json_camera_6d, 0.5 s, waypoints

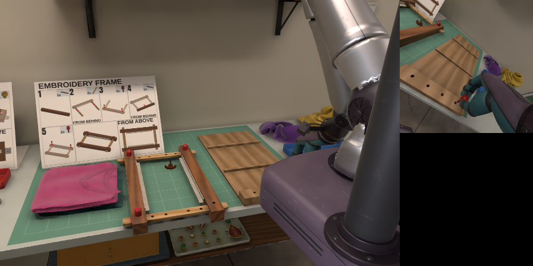R 302 102 895, -3 91 41, -28 -40 88, 9, tips 16 36 124, 24 58 125, 6 61 126, -10 43 56, -22 42 51. Base. Camera 538, 2 -92 -40
{"arm": {"position": [0.302, 0.102, 0.895], "rotation": [-0.961, 0.090, -0.261, -0.275, -0.397, 0.876], "gripper": 0.009, "thumb": [0.016, 0.036, 0.124], "index": [0.024, 0.058, 0.125], "middle": [0.006, 0.061, 0.126], "ring": [-0.010, 0.043, 0.056], "little": [-0.022, 0.042, 0.051]}, "base": [0.000, 0.000, 0.000]}

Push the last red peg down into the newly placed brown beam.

{"arm": {"position": [0.288, 0.099, 0.889], "rotation": [-0.961, 0.090, -0.261, -0.274, -0.397, 0.876], "gripper": 0.000, "thumb": [0.017, 0.053, 0.118], "index": [0.022, 0.051, 0.122], "middle": [0.006, 0.050, 0.121], "ring": [-0.011, 0.042, 0.056], "little": [-0.021, 0.042, 0.051]}, "base": [0.000, 0.000, 0.000]}
